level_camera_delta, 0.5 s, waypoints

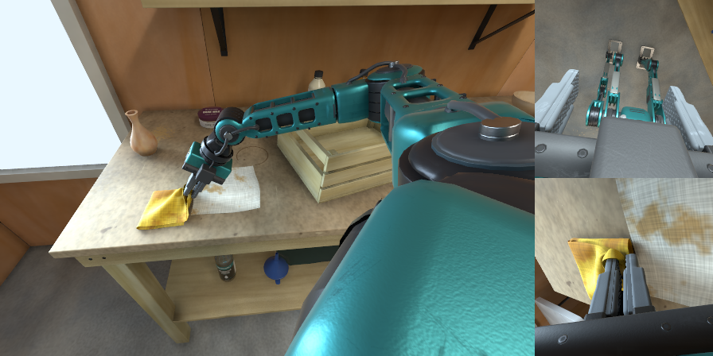R -187 405 408, -56 83 -3, 83 56 5, 8. L -311 192 34, 0 100 0, 63 0 77, 94. Camera 437, 0 67 75, 100 0 0

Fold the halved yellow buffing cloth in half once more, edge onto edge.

R502502502500500499506 L500501500
